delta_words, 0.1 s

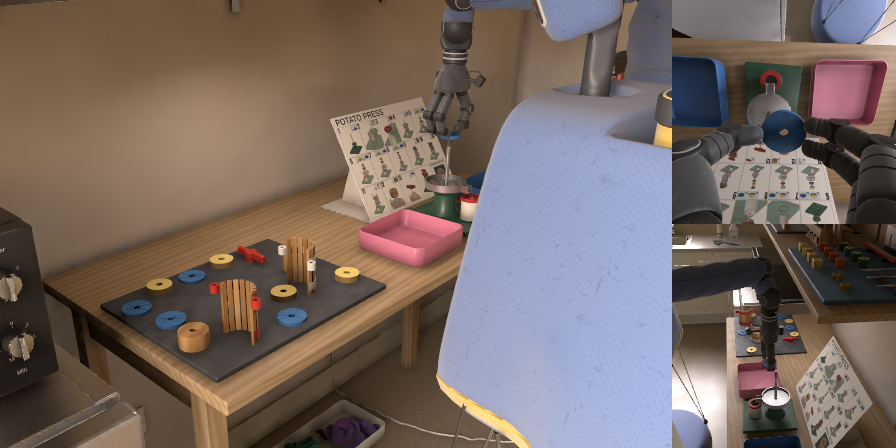R 292 398 1616, -1 100 -1, -70 -2 -72, 46, tips 0 -36 160, 15 32 161, -15 33 161. Base. Camera 645, 0 37 93, 100 0 0

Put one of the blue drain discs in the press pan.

R right 5 up 1 away 29 tipaway 1 close 15t500506498i500496499m500495499 B500500500
